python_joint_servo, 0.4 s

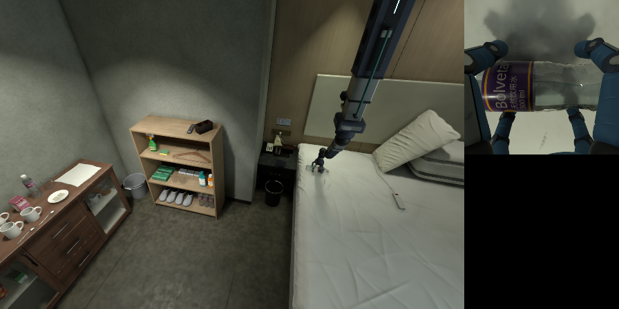R joints -1 29 40 0 -69 -44, 429 6 16, 0 0 -100, 71 71 0, 109, tips 0 -63 147, 62 0 147, 0 62 147, -59 0 147. Torso joints 407. Base. Camera -1510 470 1529, 78 20 -60, 25 -97 0
arm.servo_j([-0.011, 0.504, 0.692, -0.006, -1.196, -0.767])
arm.gripper.move(0.109)
arm.move_thumb(0.000, -0.063, 0.147)
arm.move_index(0.062, 0.000, 0.147)
arm.move_middle(0.000, 0.062, 0.147)
arm.move_ring(-0.059, 0.000, 0.147)
torso.move(0.407)
base.move(0.000, 0.000, 0.000)

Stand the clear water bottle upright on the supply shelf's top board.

arm.servo_j([-0.011, 0.503, 0.693, -0.006, -1.196, -0.767])
arm.gripper.move(0.093)
arm.move_thumb(0.000, -0.056, 0.147)
arm.move_index(0.053, 0.000, 0.147)
arm.move_middle(0.000, 0.052, 0.147)
arm.move_ring(-0.050, 0.000, 0.147)
